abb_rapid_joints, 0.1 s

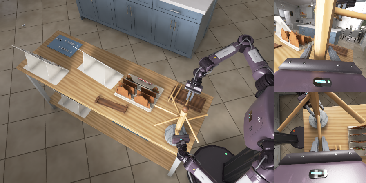R joints 103 66 -109 114 -57 15 64, 464 -185 1128, 11 45 -88, 97 -22 0, 11. L joints 33 40 -77 82 5 36 44, 496 -14 1013, 32 -95 0, -95 -32 1, 58. Torso joints 899. Base. Camera 599 615 2375, 16 -52 -84, -96 -26 -2
T_ROB_R: MoveAbsJ [102.7,66.3,-108.6,114.0,-56.7,14.8,63.6], vmax, fine, tool0;
T_ROB_R: g_MoveTo 11.0;
T_ROB_L: MoveAbsJ [32.9,39.9,-76.8,82.2,4.8,36.0,43.8], vmax, fine, tool0;
T_ROB_L: g_MoveTo 57.8;
Set_torso [898.9];
Set_base [0.0,0.0,0.0];

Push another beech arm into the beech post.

T_ROB_R: MoveAbsJ [103.0,63.8,-106.5,116.2,-57.2,14.0,68.4], vmax, fine, tool0;
T_ROB_R: g_MoveTo 0.0;
T_ROB_L: MoveAbsJ [38.5,38.0,-79.8,76.5,-1.3,44.7,43.6], vmax, fine, tool0;
Set_base [0.0,-0.1,0.0];
